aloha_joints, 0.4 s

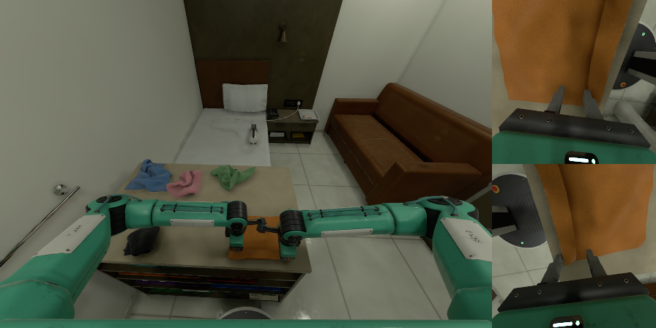R joints 63 41 -101 124 55 -79 1, 387 -139 848, 3 0 -100, 100 -4 3, 48. L joints 59 24 -95 108 59 -83 -6, 421 32 824, -3 1 -100, -100 5 3, 38. Torso joints 723. Base. Head 0 42. Camera 139 -1 1520, 74 0 -67, 0 -100 0
[1.029, 0.423, -1.654, 1.886, 1.033, -1.454, -0.101, 0.34, 1.107, 0.719, -1.765, 2.169, 0.952, -1.376, 0.019, 0.44, 0.723, 0.000, 0.000, 0.000, 0.001, 0.734]

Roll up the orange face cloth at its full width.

[1.033, 0.436, -1.691, 2.024, 0.955, -1.494, 0.027, 0.30, 1.086, 0.721, -1.777, 2.191, 0.921, -1.380, 0.046, 0.31, 0.722, 0.000, 0.000, 0.000, 0.003, 0.734]
